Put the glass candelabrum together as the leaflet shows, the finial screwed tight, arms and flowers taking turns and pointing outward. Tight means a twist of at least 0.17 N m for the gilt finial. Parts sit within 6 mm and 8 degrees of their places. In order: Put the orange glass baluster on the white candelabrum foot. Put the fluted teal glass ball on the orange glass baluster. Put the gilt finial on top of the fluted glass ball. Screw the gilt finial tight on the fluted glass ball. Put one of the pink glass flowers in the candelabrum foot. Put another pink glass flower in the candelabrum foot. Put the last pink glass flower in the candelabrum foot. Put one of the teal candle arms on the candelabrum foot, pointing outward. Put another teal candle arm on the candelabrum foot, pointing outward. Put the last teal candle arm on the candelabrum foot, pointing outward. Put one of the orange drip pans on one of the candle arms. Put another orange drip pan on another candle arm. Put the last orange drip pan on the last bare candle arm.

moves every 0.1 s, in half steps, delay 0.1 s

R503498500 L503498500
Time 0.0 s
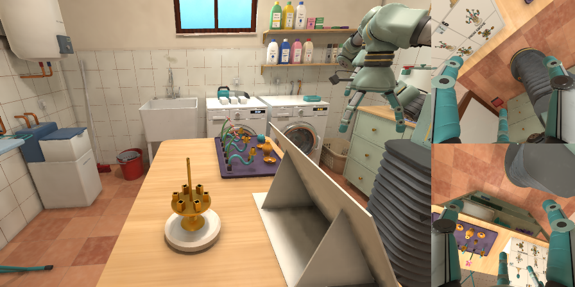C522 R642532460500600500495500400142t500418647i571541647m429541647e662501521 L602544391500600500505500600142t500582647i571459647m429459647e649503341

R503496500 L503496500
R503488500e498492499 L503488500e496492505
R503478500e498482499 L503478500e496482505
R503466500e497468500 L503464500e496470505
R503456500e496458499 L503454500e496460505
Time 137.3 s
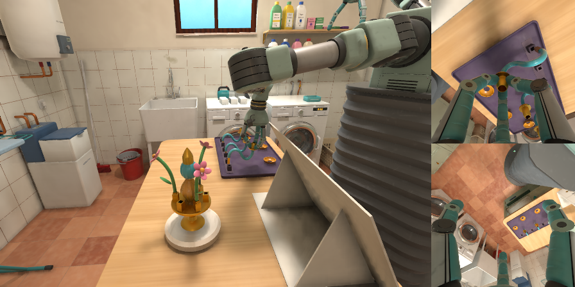C522 R647470509500600500412500452142t500418647i571541647m429541647e710438523 L537581447493600500401493493013t500513645i513491646m488492646e522507381

Li470519475m528518476
hold
hold
L500482494
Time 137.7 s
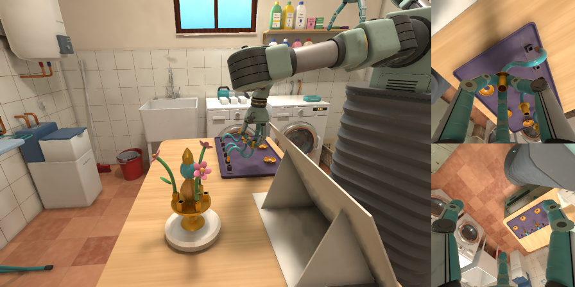C522 R647470509500600500412500452142t500418647i571541647m429541647e710438523 L537580447492600500401492493013t500514645i513491646m488492645e522506382

L496468486500500500500
L483452465500502497500i470519475m527518477
L471444441498502493500
L458440417498504490500
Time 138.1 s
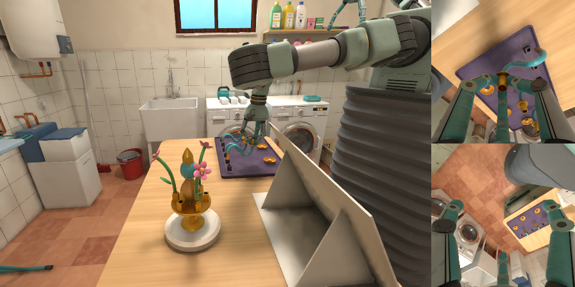C522 R647470509500600500412500452142t500418647i571541647m429541647e710438523 L536576445493600499401493493013t500514645i513492646m489492645e522504379

L453442400499504489500
L457446387499504489500
L462450381501504490500
L471454376502504491500t500476485i470519475m527518478
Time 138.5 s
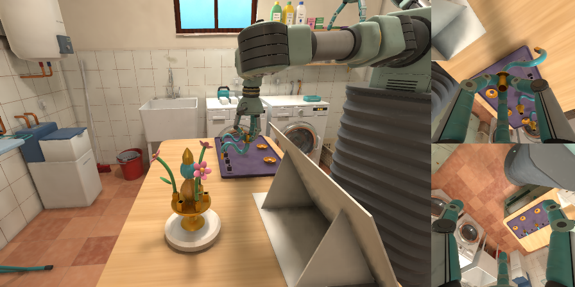C522 R647470509500600500412500452142t500418647i571541647m429541647e710438523 L529567430499600499400499495013t500514645i513492646m488492645e527495361

L480458373501502493500e568450392
L491460369501502493500
L498462370
L503464366501500496500
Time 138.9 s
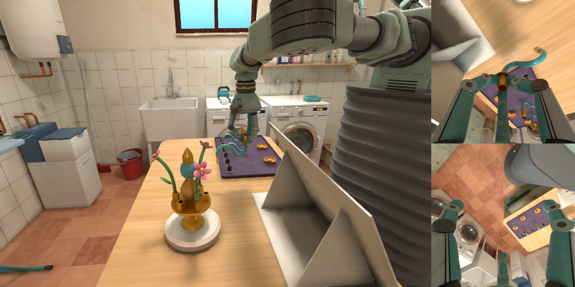C522 R647470509500600500412500452142t500418647i571541647m429541647e710438524 L524560409504600500400504497013t500514645i513492646m489492645e538486342

L502466368
L499470368501498498500e595460425
L494472371503500500500i471520475m526519479e590470437
L483476384
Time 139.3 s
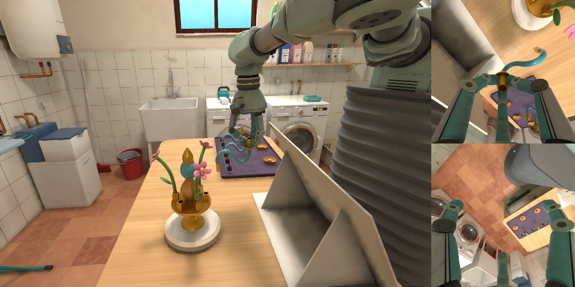C522 R647470509500600500412500452142t500418647i571541647m429541647e710438524 L524555387506600501400506497013t500514645i513492646m489492645e554477327

L473480399502500501500
L471490420500500503500
L474496441
L480504462500502503500
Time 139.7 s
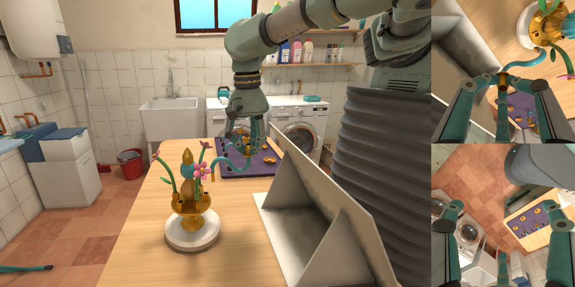C522 R647470509500600500412500452142t500418647i571541647m429541647e710438523 L520552369506600502400506497013t500514645i513492646m489492645e565474320

L487508476
L493510486500500503500
L500508494500500503500
hold
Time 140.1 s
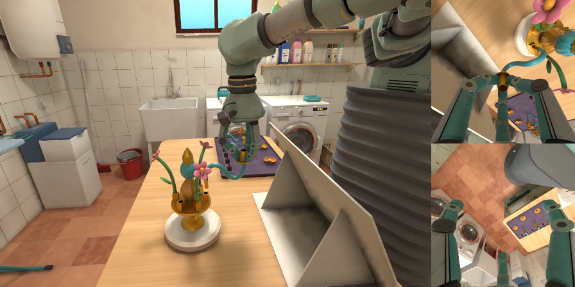C522 R647470509500600500412500452142t500418647i571541647m429541647e710438524 L517554364505600502400505498013t500514645i513492646m489492645e566473320

L503500500t501476484i472521475m525519479
hold
hold
hold
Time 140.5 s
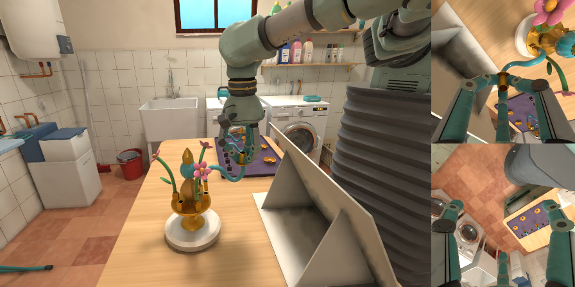C522 R647470509500600500412500452142t500418647i571541647m429541647e710438524 L517555364504600502400504498013t500515645i513493645m488493645e566474319

hold
Lt501474484i472520477m525518481
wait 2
L507504498503500505500
L510514501504500511500
L511518499
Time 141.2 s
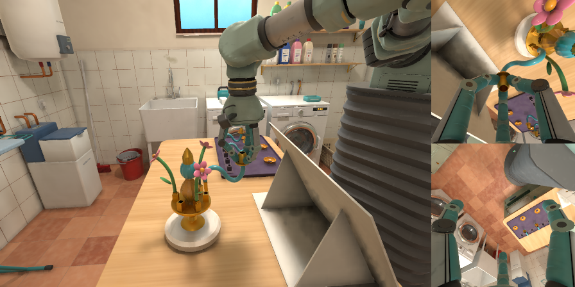C522 R647470509500600500412500452142t500418647i571541647m429541647e710438523 L516555364503600503400503498013t500515645i513493645m488493645e566474319

L510516501502500507500
L506514500
L504512501
L503512500t501474483i473521477m524519481
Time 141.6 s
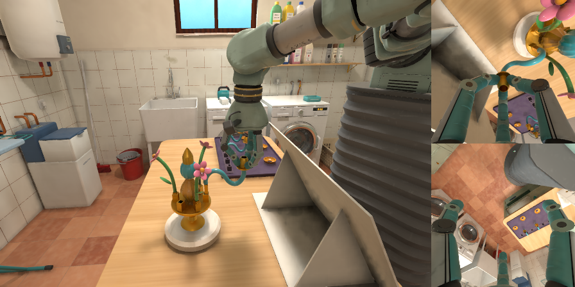C522 R647470509500600500412500452142t500418647i571541647m429541647e710438523 L518558364499600504400499498013t500515645i513493645m488493645e569476318

L503510500e494514500
hold
L504500498
hold
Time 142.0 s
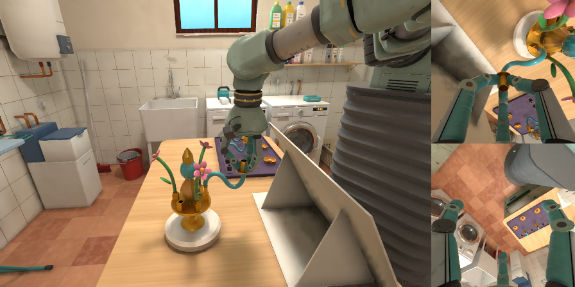C522 R647470509500600500412500452142t500418647i571541647m429541647e710438524 L517560364499600504400499498013t500515645i513493645m488493645e568478317

hold
hold
L503504500t501474483m523518482
L503512500
L501518498
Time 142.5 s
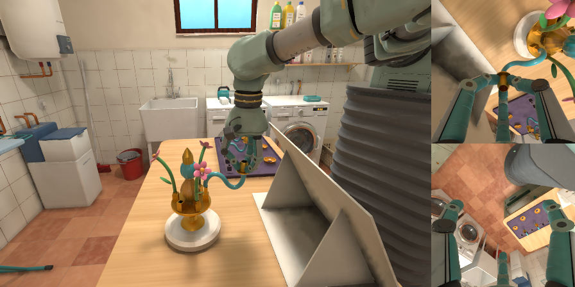C522 R647470509500600500412500452142t500418647i571541647m429541647e710438524 L518561364499600504400499498013t500515645i513493645m488493645e568478317

L501516498
L501510498
hold
hold
